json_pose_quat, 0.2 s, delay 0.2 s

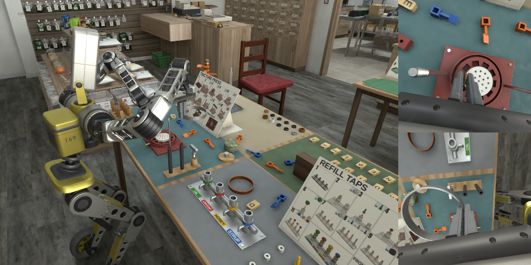R 318 -377 299, 0 0 -100, -100 4 0, 3. L 405 -40 104, 46 -8 -88, -17 -99 -1, 8. Base. Camera -343 -1265 817, 57 67 -48, 76 -65 0
{"right": {"position": [0.318, -0.377, 0.299], "rotation": [0.001, -0.692, 0.722, 0.000], "gripper": 0.003}, "left": {"position": [0.405, -0.040, 0.104], "rotation": [0.018, 0.967, -0.083, 0.241], "gripper": 0.008}, "base": [0.000, 0.000, 0.000]}

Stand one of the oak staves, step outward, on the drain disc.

{"right": {"rotation": [0.002, -0.692, 0.722, -0.001], "gripper": 0.000}, "left": {"position": [0.405, -0.040, 0.095], "rotation": [0.020, 0.967, -0.083, 0.240], "gripper": 0.000}}
